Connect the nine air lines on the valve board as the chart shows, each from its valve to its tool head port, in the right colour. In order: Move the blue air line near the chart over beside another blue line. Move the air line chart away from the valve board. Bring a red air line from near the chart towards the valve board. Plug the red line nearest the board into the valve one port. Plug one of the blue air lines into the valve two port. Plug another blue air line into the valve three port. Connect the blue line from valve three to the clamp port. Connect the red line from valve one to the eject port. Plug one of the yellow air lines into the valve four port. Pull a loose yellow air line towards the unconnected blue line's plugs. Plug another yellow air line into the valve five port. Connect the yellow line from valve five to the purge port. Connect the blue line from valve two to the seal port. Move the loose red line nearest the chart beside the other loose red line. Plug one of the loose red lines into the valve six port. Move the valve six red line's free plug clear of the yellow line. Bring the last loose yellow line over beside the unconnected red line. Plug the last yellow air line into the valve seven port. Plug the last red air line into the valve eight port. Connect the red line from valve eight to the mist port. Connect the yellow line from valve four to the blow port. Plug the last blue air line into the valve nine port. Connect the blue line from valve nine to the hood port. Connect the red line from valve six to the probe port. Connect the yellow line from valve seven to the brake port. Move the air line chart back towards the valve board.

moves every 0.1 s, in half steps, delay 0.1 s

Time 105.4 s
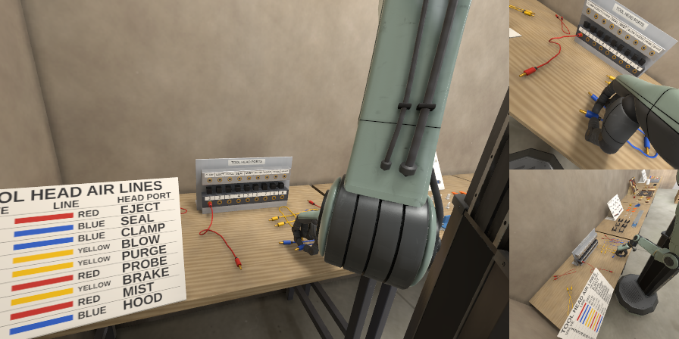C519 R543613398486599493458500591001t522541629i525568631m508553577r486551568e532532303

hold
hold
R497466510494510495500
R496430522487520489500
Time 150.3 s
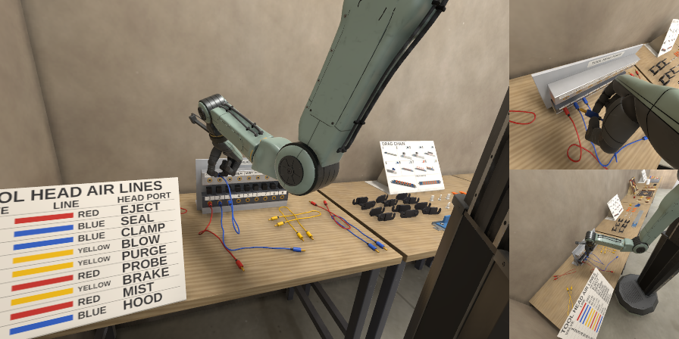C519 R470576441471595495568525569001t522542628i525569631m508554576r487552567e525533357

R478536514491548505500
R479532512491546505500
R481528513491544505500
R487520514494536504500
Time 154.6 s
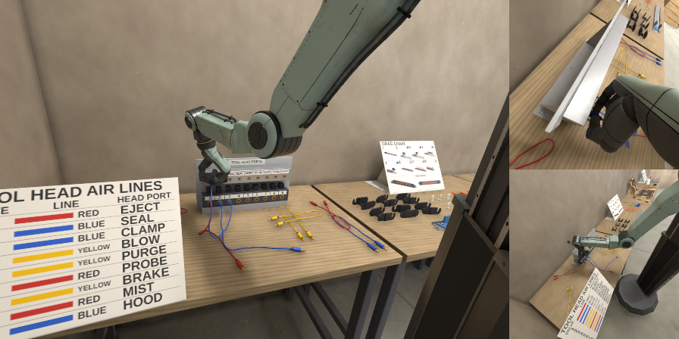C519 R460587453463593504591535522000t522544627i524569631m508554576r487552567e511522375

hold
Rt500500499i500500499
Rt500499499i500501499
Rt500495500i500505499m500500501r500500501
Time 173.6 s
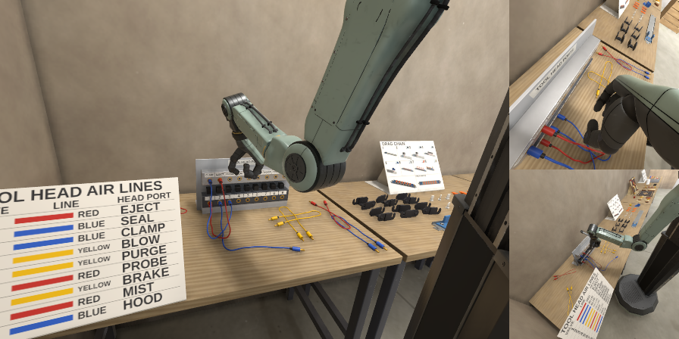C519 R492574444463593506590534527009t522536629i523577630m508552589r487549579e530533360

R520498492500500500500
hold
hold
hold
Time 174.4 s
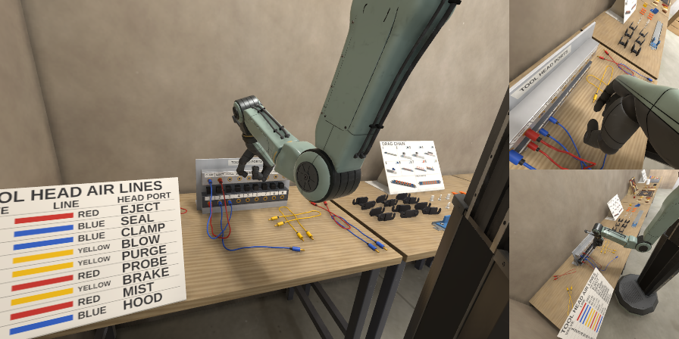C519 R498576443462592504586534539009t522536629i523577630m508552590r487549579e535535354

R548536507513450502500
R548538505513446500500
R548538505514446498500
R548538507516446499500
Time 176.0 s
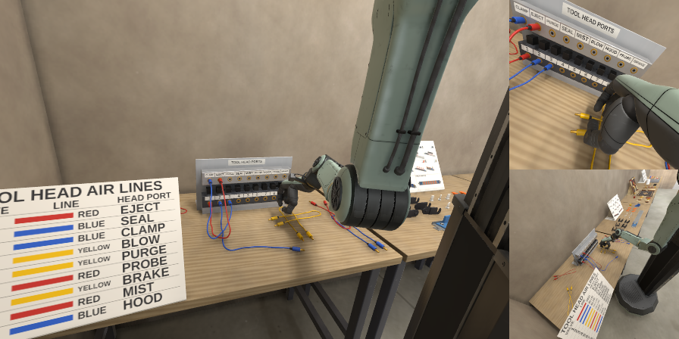C519 R532607446475597500473493596009t522536629i523577630m508552590r487549579e547538335

R514530498518466495500
R510524498513474495500
R504514500510484498500
hold
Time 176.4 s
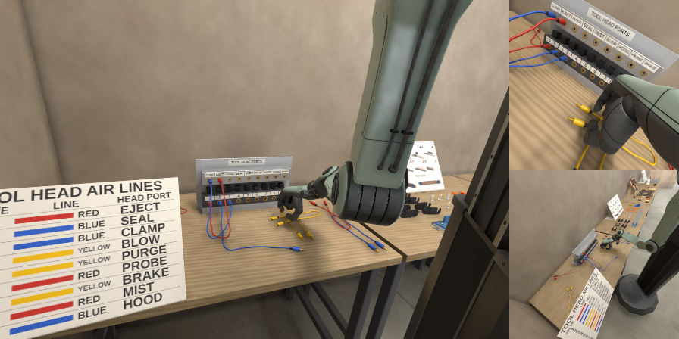C519 R535613447478597507452483586009t522536629i523577630m508552590r487549579e548538339

R501500498501498498500
hold
hold
R489514495500496500500
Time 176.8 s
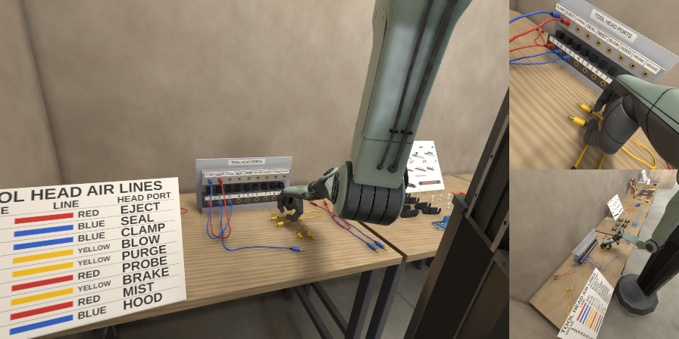C519 R535613446478597507450482585009t522536629i523577630m508552590r487549579e548538339

R481530489500494500500
R483536490500494500500
R490536493500496500500
R498528495496496498500
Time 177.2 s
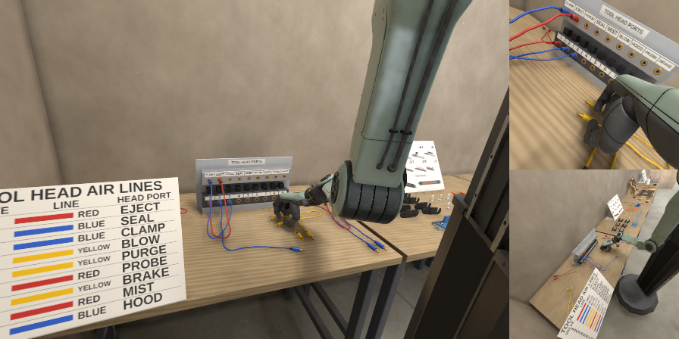C519 R532619445478597506447482583009t522536629i523577630m508552590r487549579e549538340

R504516495493494497500
R506506496492490494500
R506506492491490491500
R504504491490490493500
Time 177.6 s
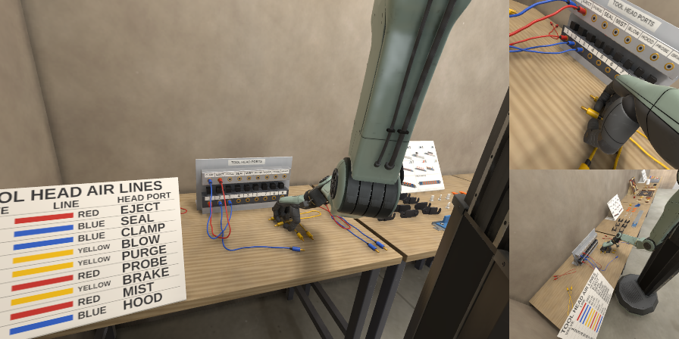C519 R533623443481598500442489581007t523538628i523577630m508552590r487549579e549537344

R504504491490488493500
R505504494490490493500t500497501
R505502494490492493500
R503502495t499496501
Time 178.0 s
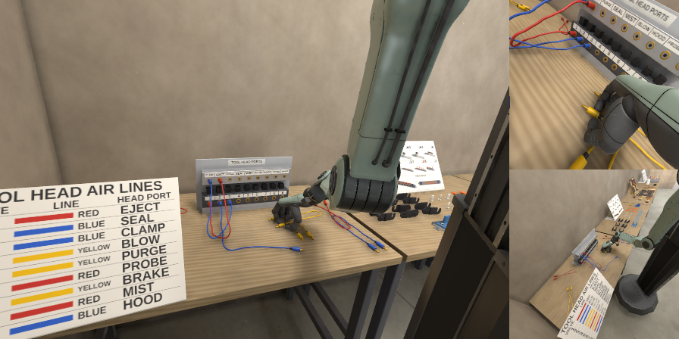C519 R534623441487599492435498576007t523538628i523577630m508552590r487549579e550537347

Rt499497501
hold
Rt500498501
Rt500502499i500497499m500500499r500500499
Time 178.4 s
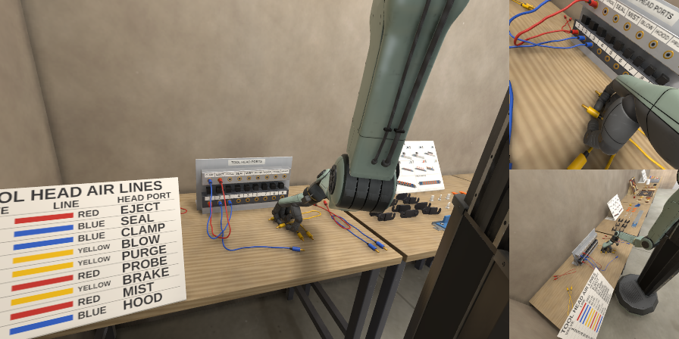C519 R535623441488599490434500576009t522536628i523577630m508552590r487549579e550537348

Rt501505498i501495498m500499496r500500496
Rt501506498i501494498
R500498500m500500496r500500496
R500492500m500500496r500500497
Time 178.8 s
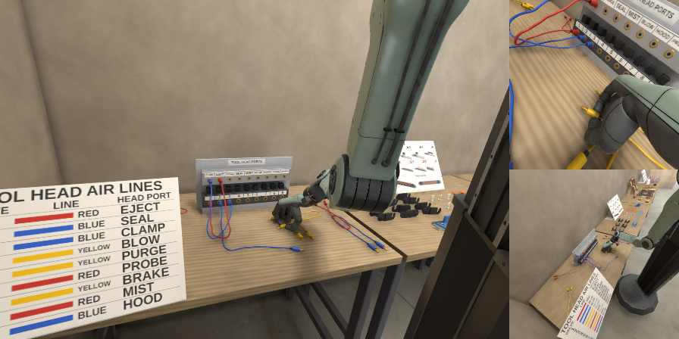C519 R535623441488599490434500576002t523541626i524572628m508551586r487549576e550537348

R500486500t500500501i500500501m500500496r500500497
R500480500t500499501m500500496r500501497
R499474502t500500501
R500470500t500501500i500498500m500501498r500501498
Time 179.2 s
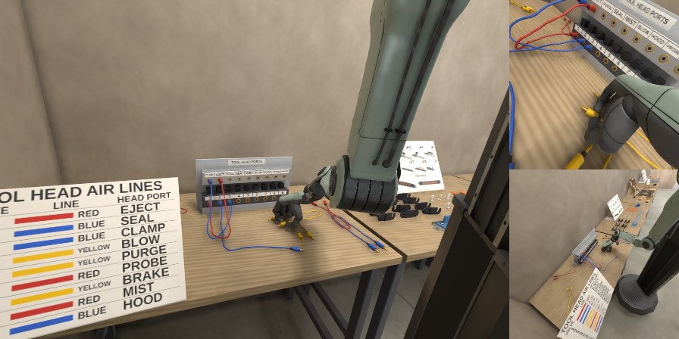C519 R535620441488599490435500576002t523540627i524572629m508552581r487549572e550537347

R500470500t500502500m500501499r500501499
R500474500t500499501i500501501m500501503r500500502
R500480500t500502501i500499501m499500510r500498509
Rt499504501i500496501
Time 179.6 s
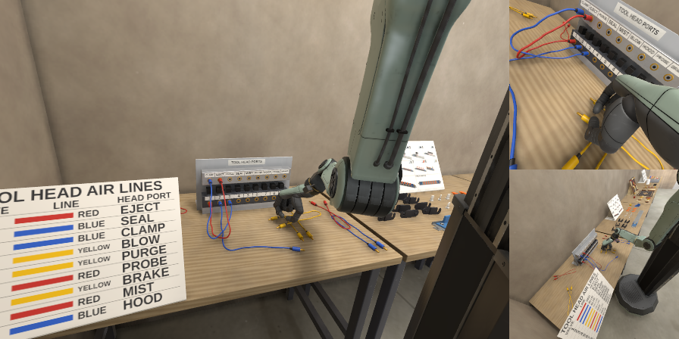C519 R535614441488599490435500576002t523541628i524571630m508553582r487550572e549537345

R500498500r500499506
Rt500504500i501495500
Rt500504500i500495500
Ri500495500
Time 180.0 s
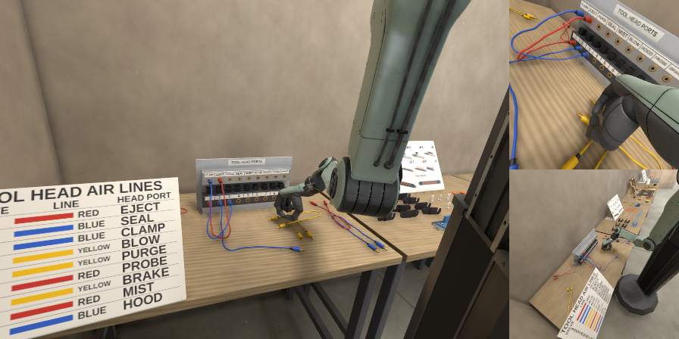C519 R535613441488599490435500576000t522546629i525566631m508552589r487548580e549537345

Rt500504500i500497500
hold
Rt500499500i500502499
Rt500492500i499508499
Rt501488500i499511499
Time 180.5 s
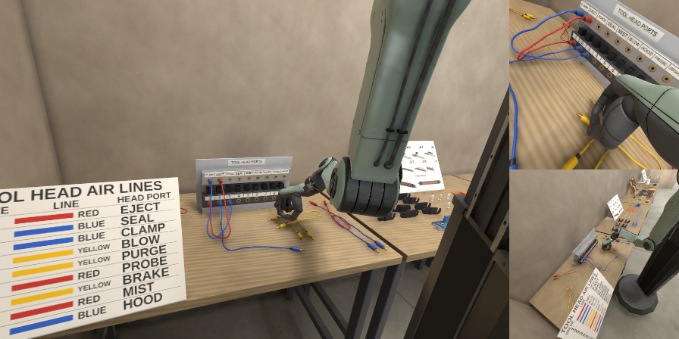C519 R535613441488599490435500576000t522548629i525565631m508552590r487548580e549537345

R500498500i499510500
Rt500494500
hold
hold
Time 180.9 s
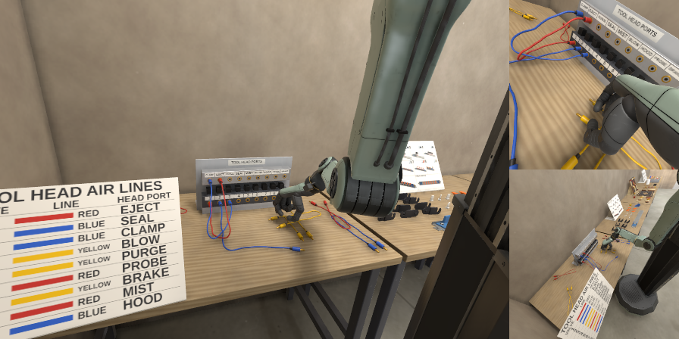C519 R535613441488599490435500576009t522536629i524576631m507552590r487548580e549537345

R499500502
hold
hold
R495494515495508497500
R486490533490520493500
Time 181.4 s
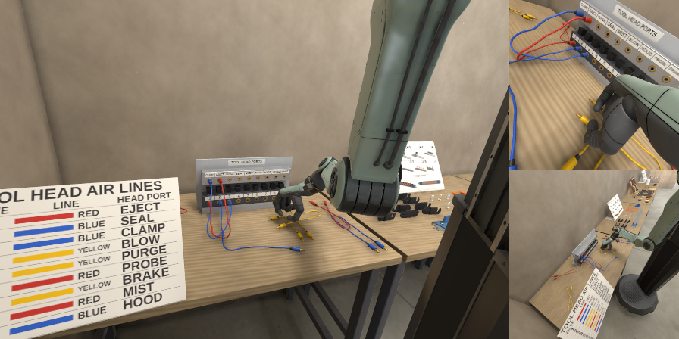C519 R534613441488599489435500576009t522536629i524576631m507552590r487548580e549537345

R480494550485530490500
R477500558483536490500
R482504547487530489500
R491508524493522492500
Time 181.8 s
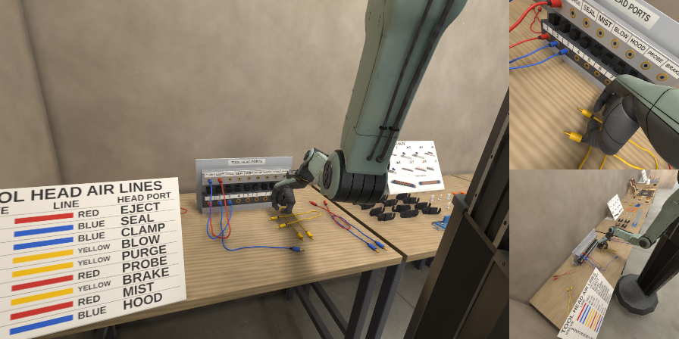C519 R530612452492598480455514588009t522536629i524576631m507552590r487548580e549536353

R497506507497512496500
hold
R500498500
hold
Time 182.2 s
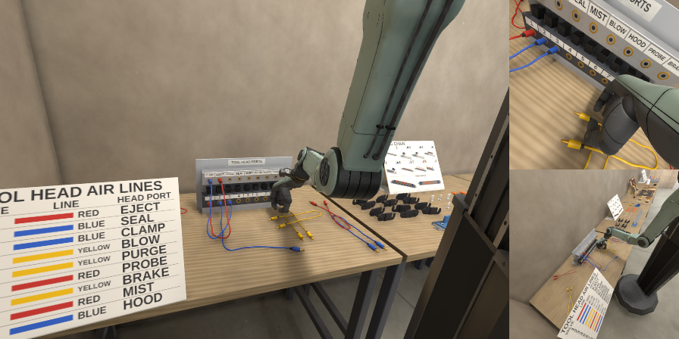C519 R530613454493597478462518591009t522536629i524576631m507552590r487548580e548535356

hold
hold
R493516497500496500500
R489534495500492500500
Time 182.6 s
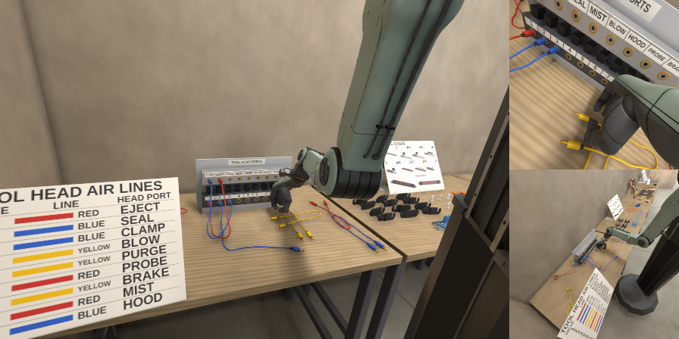C519 R529613454493597478461517591009t522536629i524576631m507552590r487548580e548535356

R491540496500494500500
R496536500
R498526504504502502500
R498514504507506503500
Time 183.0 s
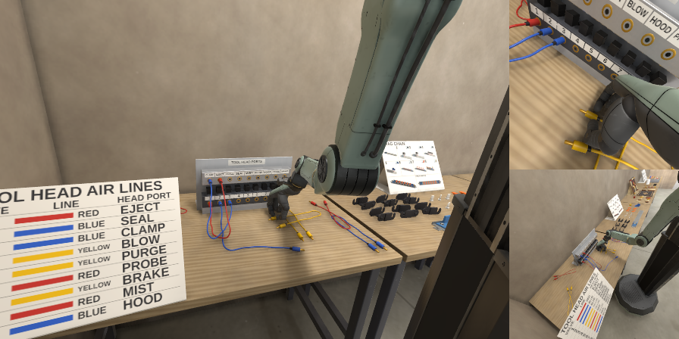C519 R528622454493597478458517589009t522536629i524576631m507552590r487548580e547535359

R496506505511510505500
R495504506513512504500
R496504509512510503500
R496504509512510503500i499501501
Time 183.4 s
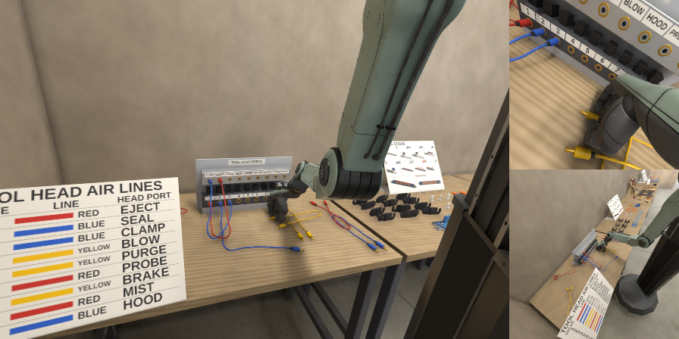C519 R527623455489598487465509593009t522536629i524575630m507552590r487548580e547535356

R497504507512510503500i499502501
R497502505509508504500
R496502503505506503500
Rt500501500
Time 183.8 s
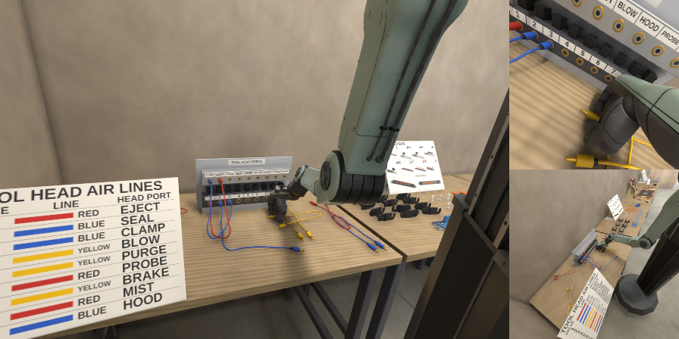C519 R526623457485599495471501596010t522536629i523576631m507552590r487548580e547536353

hold
R500502500
hold
Rt500502500i500497500
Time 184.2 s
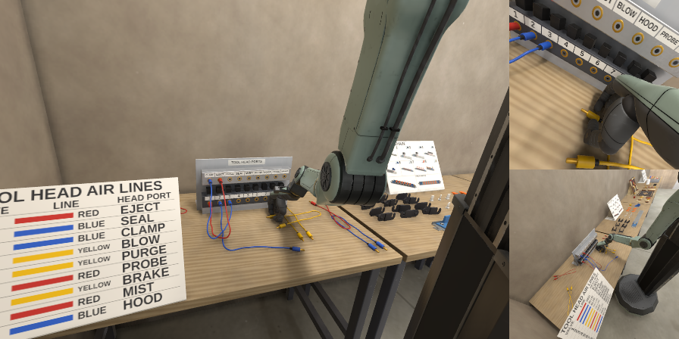C519 R526623457485599495471500596009t522537629i523577631m507552590r487548580e547536352

Rt500504500i501495500
hold
Ri501495500
Ri500495500
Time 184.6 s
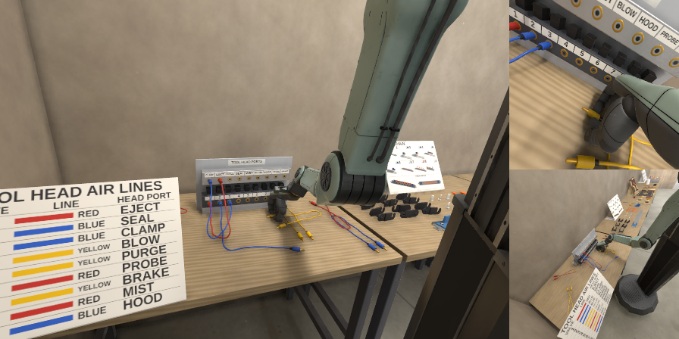C519 R526623457485599495471500596003t522540629i524572631m507552590r487548580e547536352

Rt500501500i500495500
Rt500498499i500499499m500500499r500500499
Rt501501498i501498498m500500497r500501497
Rt501503497i501496497m501500496r500500496
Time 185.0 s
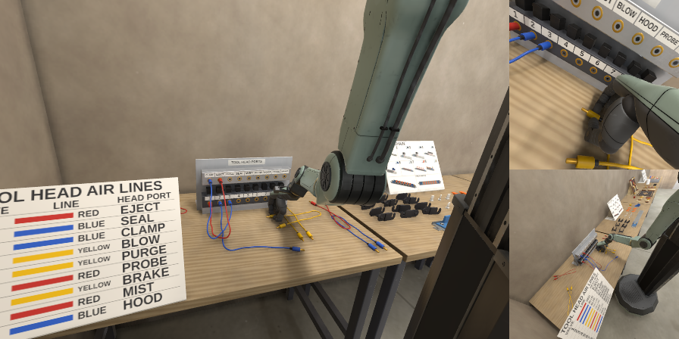C519 R526623457485599495471500596003t522539628i524570631m508552589r487548579e547536352

Rm501500496
R500498500t500505499i500495499m500500496r500500497
R500492500m500500496r500500497
R500486500t500505499m500500496r500500497
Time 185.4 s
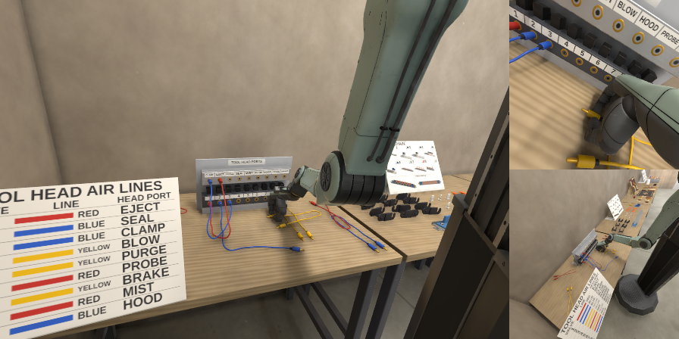C519 R526623457485599495471500596001t522540627i524568630m508552584r487548575e547536352

R500478500t501506499i501495498m500500496r500501497
R500472500t501506498m500500496r500501497
R499468502i501494497m500500496r500501497
R500470500
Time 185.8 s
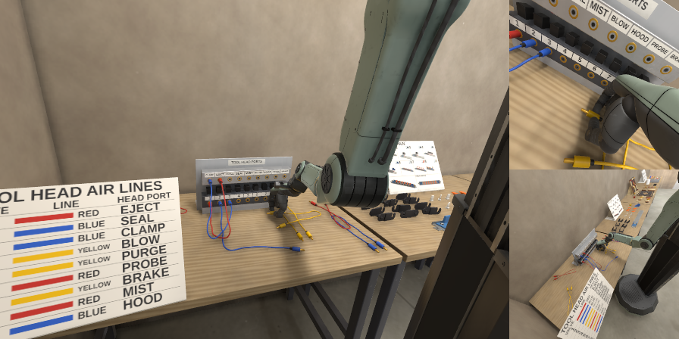C519 R526618457485599495471500596000t522541628i525568631m508553579r487549571e547537350

R498476499m500501498r500501497
R500482500
hold
R500498500m500501499r500502499
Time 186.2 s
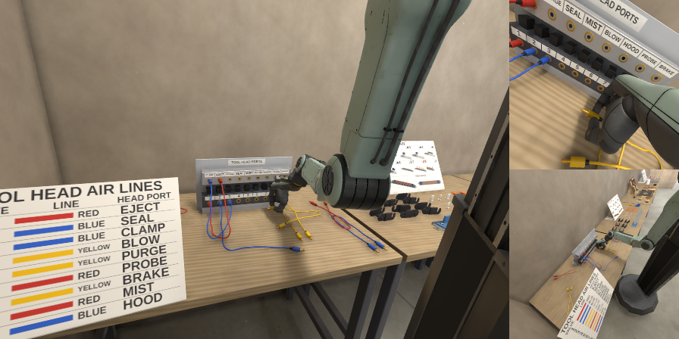C519 R526613457485599495471500596001t522541628i524568631m508553576r487550568e547537349

hold
hold
hold
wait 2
R504466497501502498500
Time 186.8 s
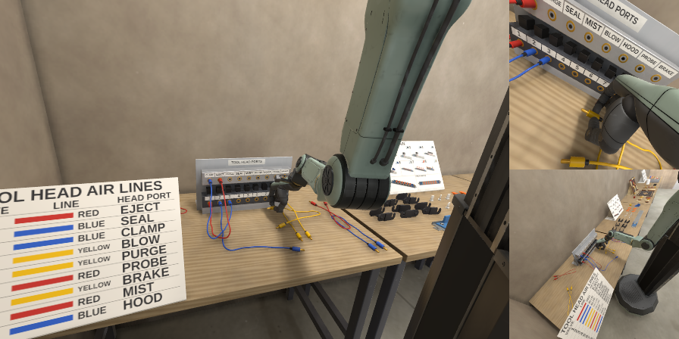C519 R526613457485599495471500596001t522541628i524568631m508554576r487552567e547537349

R509432495502506496500
R511412496502510496500
R509402495500512496500
R508392497501512494500
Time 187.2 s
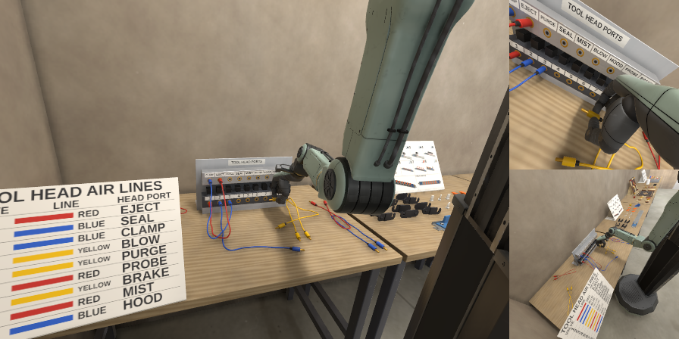C519 R527601457487599497476500597001t522541628i524568631m508554576r487552567e547537344

R508388497501514494500
R503384495501516494500
R496384489503518495500
R488384483503520495500
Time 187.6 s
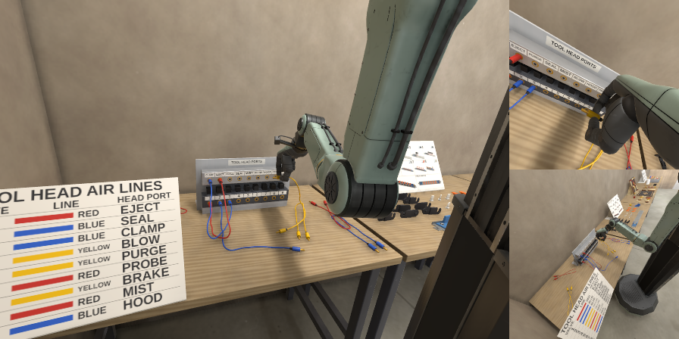C519 R529576456491600500486499599001t522541628i524568631m508554576r487552567e547538342

R479386479503520493500
R472388475504520491500
R466390473506520492500
R468392474509522491500
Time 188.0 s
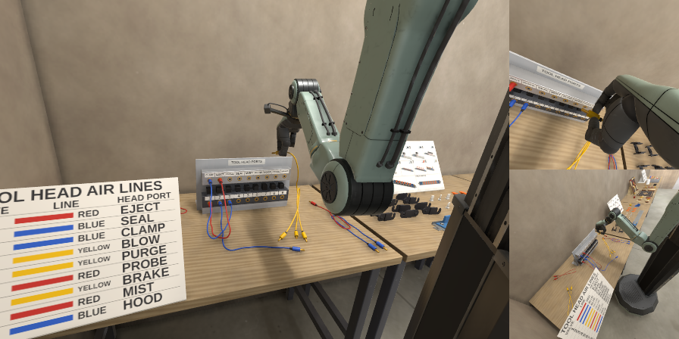C519 R525551451497600505502495600001t522541628i524568631m508554576r487552567e545537345

R475394474510524489500
R482394478512524488500
R492398480513524486500
R503412479514526485500
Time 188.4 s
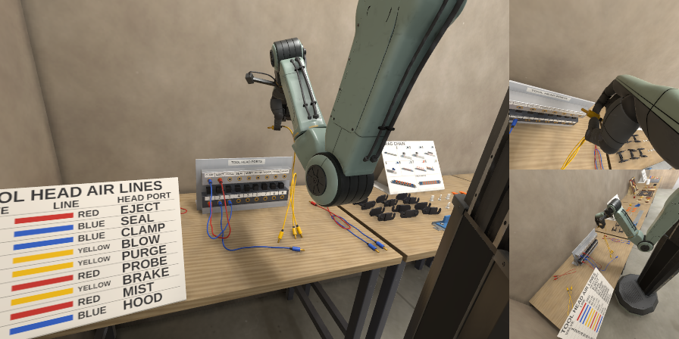C519 R520527446506599515518484597001t522541628i524568631m508554576r487552567e539536352

R512430479515528483500
R520452476513528482500
R527470471510528483500
R532486462510528483500
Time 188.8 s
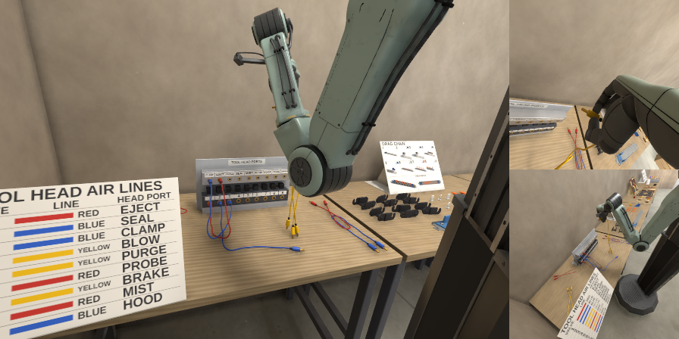C519 R523511442522595523535470589001t522541628i524568631m508554576r487552567e532534357

R534500457510528483500
R536508453510526483500
R537514451509524482500
R536516448510522485500
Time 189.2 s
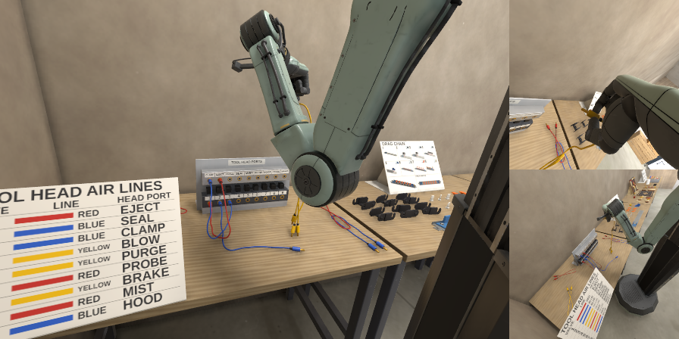C519 R531510433537589525548458577001t522541628i524568631m508554576r487552567e534536349

R535518450511520487500
R532522451509516491500
R531526455510514494500
R525528461511510496500
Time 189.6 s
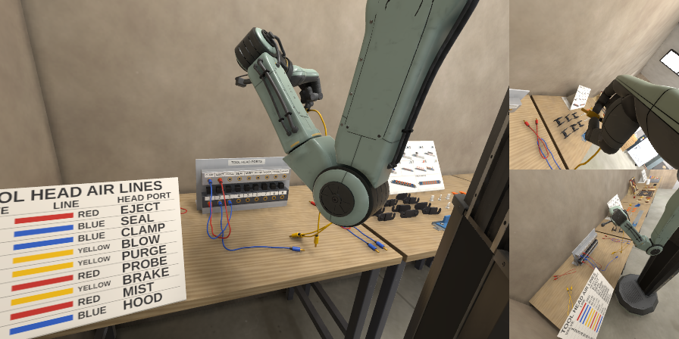C519 R539514422549583526554448566001t522541628i524568631m508554576r487552567e543538338

R519528469508508502500
R510528478505506507500
R501528489504502511500
R488528501503500517500
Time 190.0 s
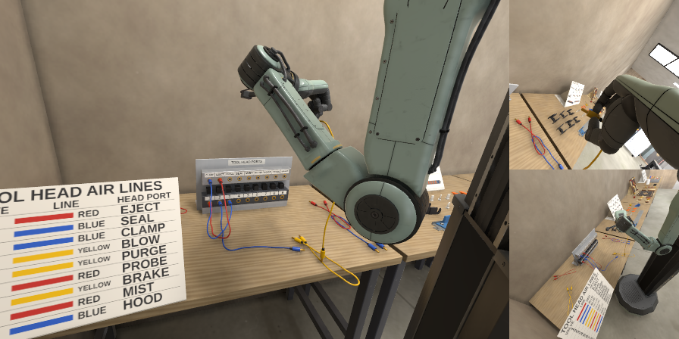C519 R544520415549582529558444559001t522541628i524568631m508554576r487552567e552538329

R474528512502498523500
R459526525500494527500
R449526538497492530500
R438530550496492531500
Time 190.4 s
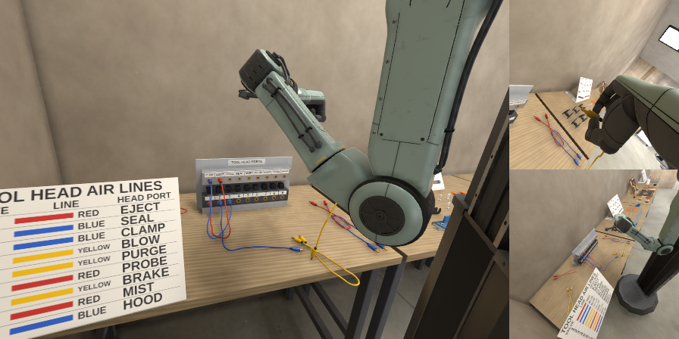C519 R538526418535588531566453559001t522541628i524568631m508554576r487552567e552538329

R430534558494494531500
R425542564492496530500
R423550567491496529500
R429558566489498528500
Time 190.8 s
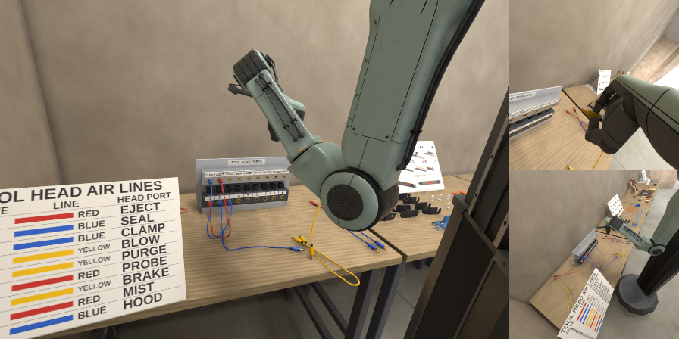C519 R522535430513595528572472564001t522541628i524568631m508554576r487552567e543538338

R435566562488498525500
R445576554487498523500
R457584544486500520500
R471588528487502518500
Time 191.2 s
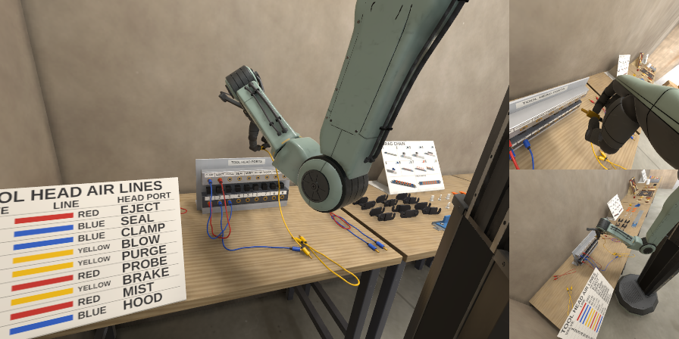C519 R506550443494598518575492566001t522541628i524568631m508554575r487552567e536536348

R484586515488502516500
R497576505489502514500
R504564500489502513500
R508546497490502511500
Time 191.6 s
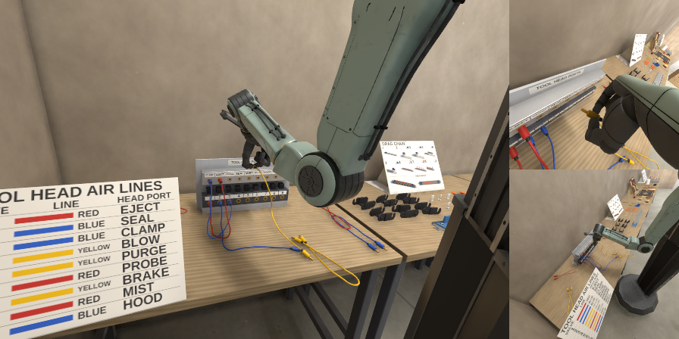C519 R502569447483598508576508565001t522541628i524568631m508554576r487552567e536536350

R508530497493502510500
R505516498495502506500
hold
hold
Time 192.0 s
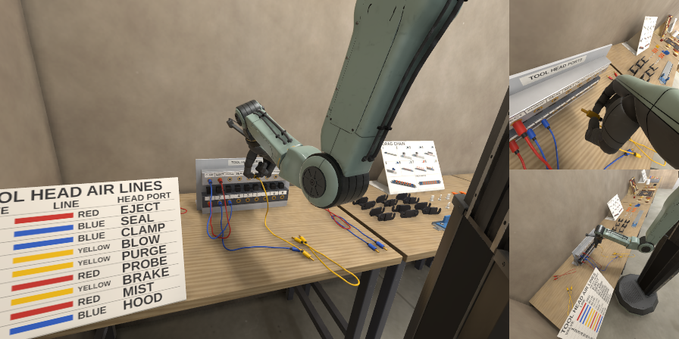C519 R503576446476597502576518563001t522541628i524568631m508554575r487552567e538536350

hold
R500502500
R498516504498506504500
R494534508495510506500
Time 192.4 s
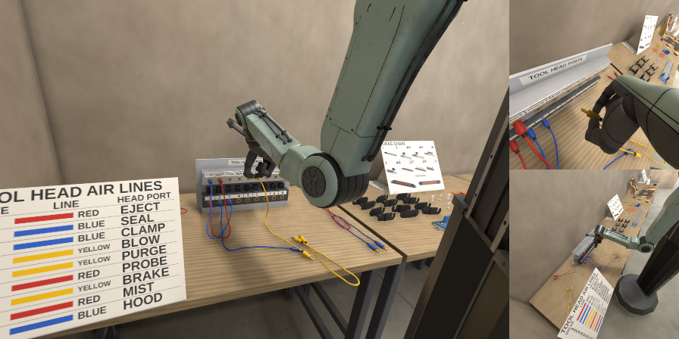C519 R502577447475597502576518562001t522541628i524568631m508554575r487552567e537536350

R489554514491516509500
R486570520489522513500
R483582521488526516500
R481588522485528517500
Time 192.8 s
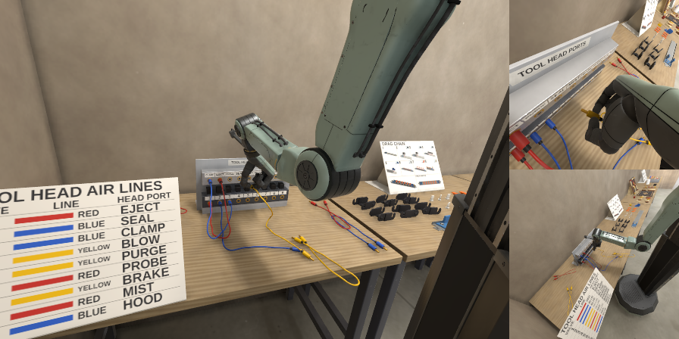C519 R499590450467594499582529549001t522541628i524568631m508554575r487552567e536535355

R477586520484528519500
R472576517486526520500
R474558517488522516500
R480536515490518511500
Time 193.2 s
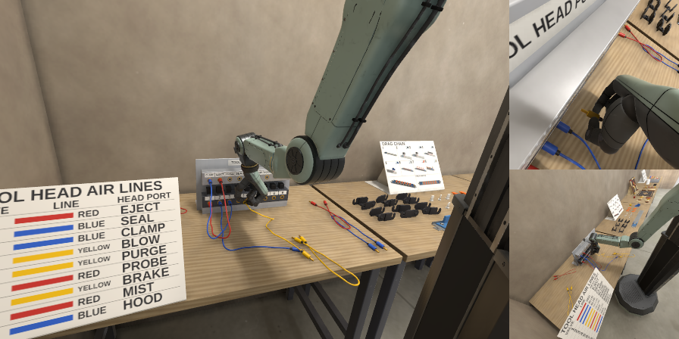C519 R493609454454589496585546527001t522541628i524568631m508554576r487552567e532532365

R487516514495510506500
R491504514
R497500507t502505499
hold
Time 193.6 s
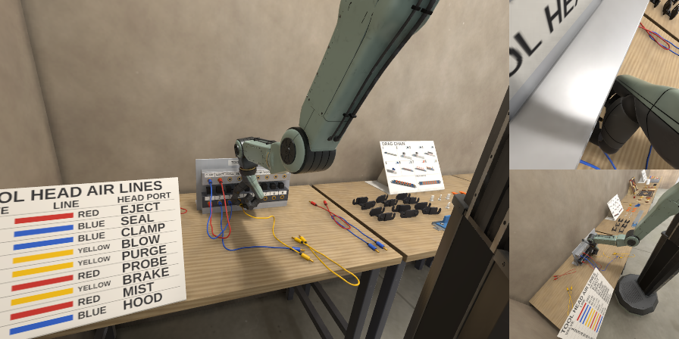C519 R490612457450586496584550520001t522541628i524568631m508554575r487552567e529529372

hold
hold
hold
R501500503
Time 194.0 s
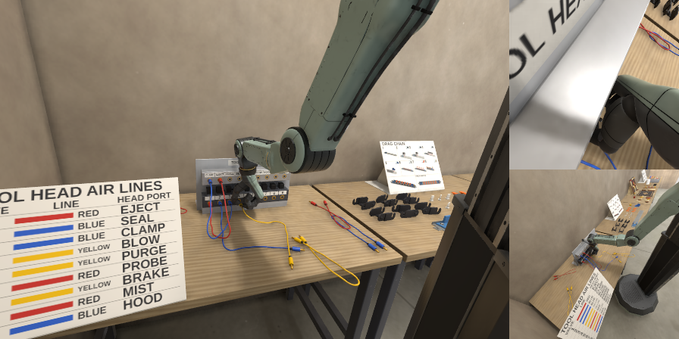C519 R490612457450586496584550520002t523541629i524568630m508554575r487552567e529528373

R499500506
R498500508
R499500506
R497500505
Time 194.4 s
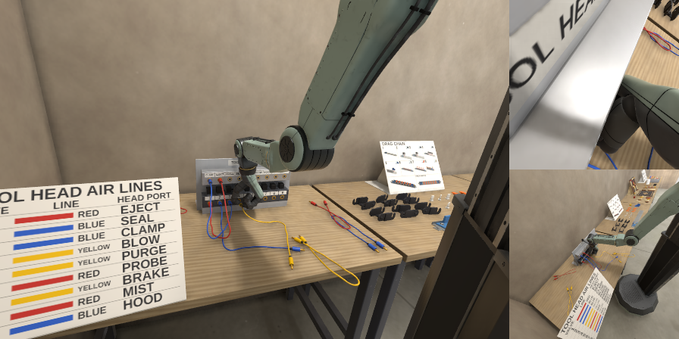C519 R490612458450586496584550520002t523541629i524568630m508554575r487552567e529528374

R497500505
hold
Rt501507497i501494497
hold
